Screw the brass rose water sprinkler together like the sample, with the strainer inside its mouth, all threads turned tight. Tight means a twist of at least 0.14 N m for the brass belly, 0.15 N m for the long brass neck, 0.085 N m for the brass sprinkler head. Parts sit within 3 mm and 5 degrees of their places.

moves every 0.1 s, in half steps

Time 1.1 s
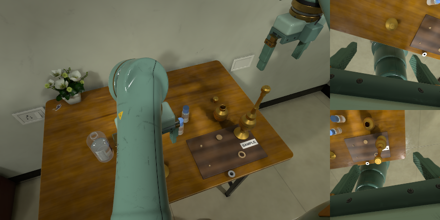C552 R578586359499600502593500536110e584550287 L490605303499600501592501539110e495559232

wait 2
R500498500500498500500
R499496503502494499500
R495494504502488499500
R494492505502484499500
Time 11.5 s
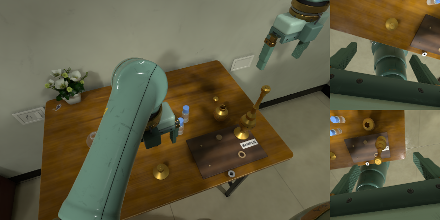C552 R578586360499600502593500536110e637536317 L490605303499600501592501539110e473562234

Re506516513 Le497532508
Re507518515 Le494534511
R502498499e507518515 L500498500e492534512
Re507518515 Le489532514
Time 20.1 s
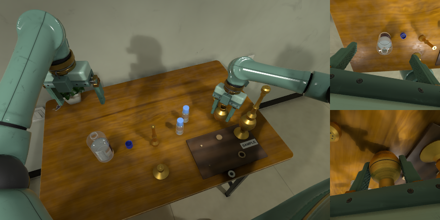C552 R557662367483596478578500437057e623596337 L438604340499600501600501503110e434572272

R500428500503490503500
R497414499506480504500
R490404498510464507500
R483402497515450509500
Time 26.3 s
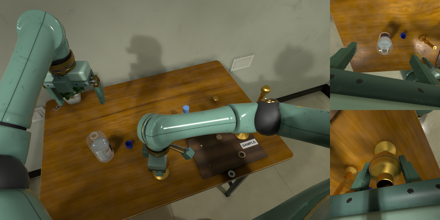C552 R496653309502600500493500400056e565601322 L438604340499600501600501503110e434572272

R502498499500496500490
R502500499500500500490
R500504500500500500490
R500508500500508500500
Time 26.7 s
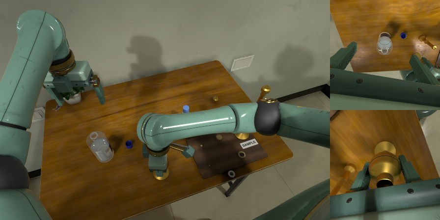C552 R496653309502600500495500400056e565601322 L438604340499600501600501503110e434572272

R500508500500544500500
R500508500500586500500
R500508500500606500500e501506497
R502508499500608500500e503508497
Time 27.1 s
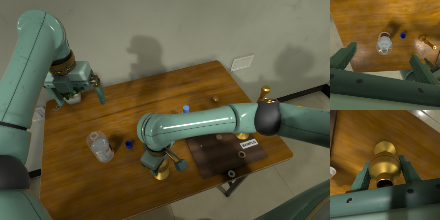C552 R495653308501600499439500421056e565600322 L439604340499600501600501503110e434572272

R502508499500610500500
R502508499500610500500
R502508499500612500500
R500508500500612500500
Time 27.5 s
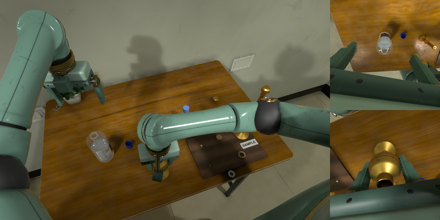C552 R492653309500600498401500489056e566600323 L439604340499600501600501503110e434572272

R500508500500610500500
R500508500500610500500
R500508500500612500500
R500508500500610500500e501504497
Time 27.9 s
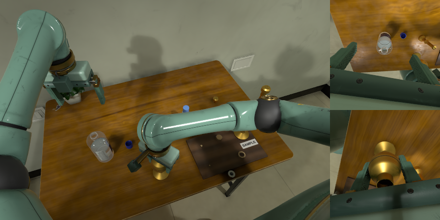C552 R491653311499600499423500564056e565599323 L439604340499600501600501503110e434572272

R500508500500610500500e503506497
R502508499500610500500
R502508499500610500500
R502508499500610500500
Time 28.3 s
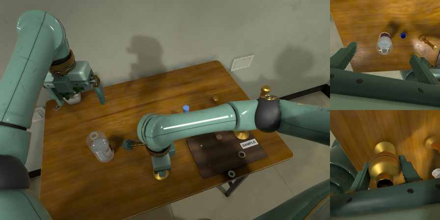C552 R492653313498600500491500600056e565599323 L439604340499600501600501503110e434572272

R500508500500612500500
R500508500498612501500
R500508500498610501500
R500508500500610500500
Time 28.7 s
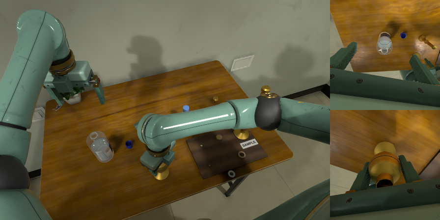C552 R493653314498600501566500575056e565598324 L439604340499600501600501503110e434572272

R501508502500610500500e501504497
R501508502500610500500
R503508501500610500500
R503508501500604500500
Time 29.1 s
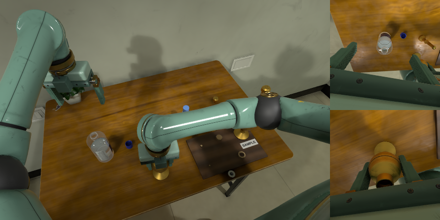C552 R496653313499600502600500506056e565597324 L438604340499600501600501503110e434572272

R501508502500566500500
R501508502500526500500
hold
hold
R501504502
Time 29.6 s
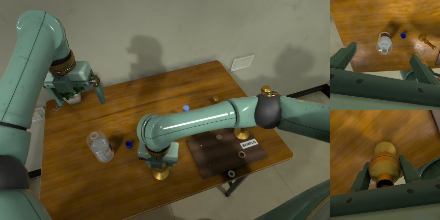C552 R496653313500600502599500486056e565597325 L439604340499600501600501503110e434572272

R501500502500500500514
R501500502500500500512
R503500501
R502498499
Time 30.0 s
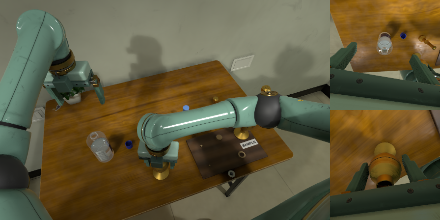C552 R496653313500600502599500486068e565597325 L438604340499600501600501503110e434572272

R502498499500494500500
R500500500500458500500
R499500498500420500500
R499500498500400500500
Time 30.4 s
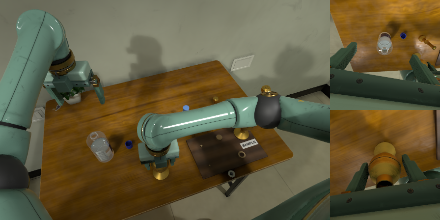C552 R495653314499600502597500525068e565597325 L438604340499600501600501503110e434572272

R500498500500396500500
R500498500500396500500e501510493
R502500499500396500500
R501500497500396500500
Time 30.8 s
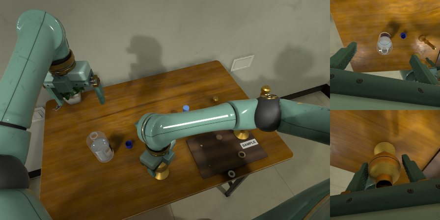C552 R493653314498600501552500586068e565598324 L438604340499600501600501503110e434572272

R501500497500394500500
R499498498500396500500
R500498500500396500500
R500500500500396500500
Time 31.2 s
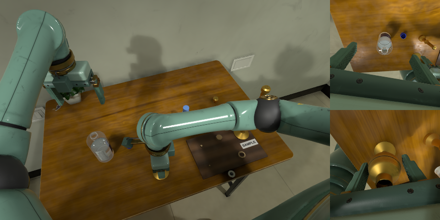C552 R491653313498600499478501597068e565599323 L438604340499600501600501503110e434572272

R502500499501394502500
R502498499501396502500
R500498500502396499500
R500500500502396499500e498508492
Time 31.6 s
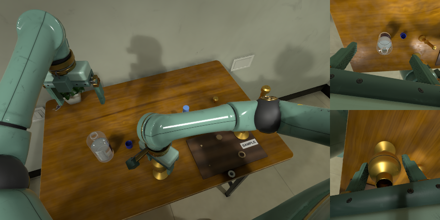C552 R491653311499600499416500554068e565599323 L438604340499600501600501503110e434572272

R502500499500396500500
R502500499500396500500
R500500500500394500500
R499500498500394500500
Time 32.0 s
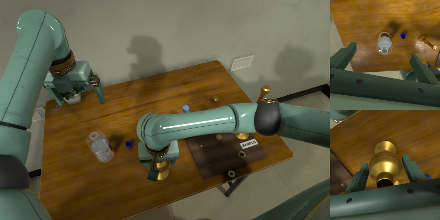C552 R492653309501600498400501490068e565601322 L438604340499600501600501503110e434572272

R501498497500396500500
R502498499501396502500
R502498499500396500500
R500500500500396500500
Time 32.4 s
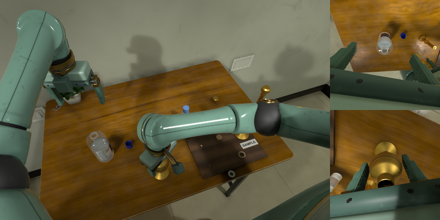C552 R495653308502600499443501418068e565601322 L438604340499600501600501503110e434572272

R500500500500404500500
R500500500500438500500
hold
hold
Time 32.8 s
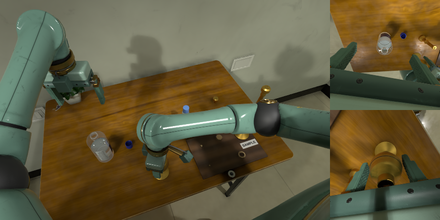C552 R496653309502600500477500403068e565601322 L438604340499600501600501503110e434572272

R501498497500500500460
R501498497500500500460
R500500500500500500460
R500500500500502500490
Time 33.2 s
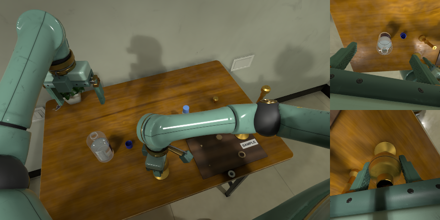C552 R496653309502600500477500403057e565601322 L438604340499600501600501503110e434572272

R500500500500502500490
R500504500500500500490
R502508499500506500500e504512494
R502508499501544502500
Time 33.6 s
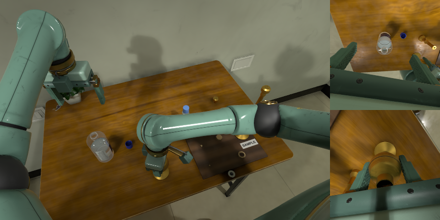C552 R496653309502600500471501404057e565601321 L439604340499600501600501503110e434572272

R502508499500586500500
R502508499498604501500
R502508499498610501500
R502508499499610498500
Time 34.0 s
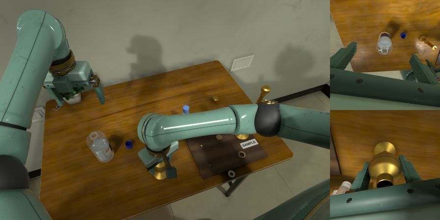C552 R493653308501600499414500450057e566601322 L438604340499600501600501503110e434572272

R502508499499610498500
R502508499500610500500e500504496
R500508500500610500500e502506495
R500508500500610500500
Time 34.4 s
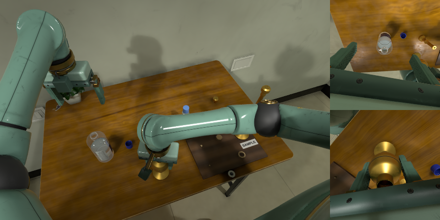C552 R491653310500600498404500526057e565601321 L439604340499600501600501503110e434572272

R500508500500612500500
R500508500500610500500
R500508500500610500500
R502508499500610500500
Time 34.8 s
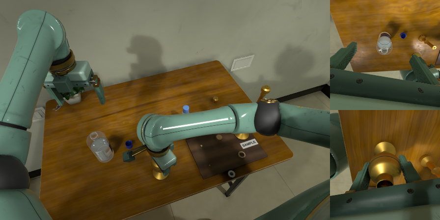C552 R491653312498600499452500588057e565601322 L439604340499600501600501503110e434572272

R502508499500612500500
R502508499500610500500
R502508499500610500500e502508495
R502508499498610501500
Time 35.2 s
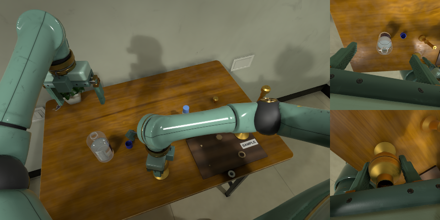C552 R492653314498600501530500595057e565600322 L438604340499600501600501503110e434572272

R502508499498610501500
R502508499500608500500
R502508499500610500500
R502508499498610501500
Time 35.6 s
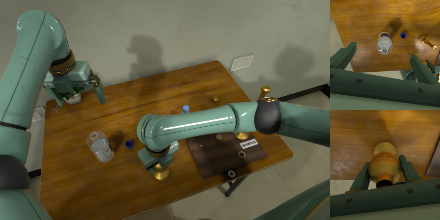C552 R495653314499600502589500546057e565600323 L438604340499600501600501503110e434572272

R502508499498610501500
R502508499500612500500
R502508499500604500500
R502508499500566500500
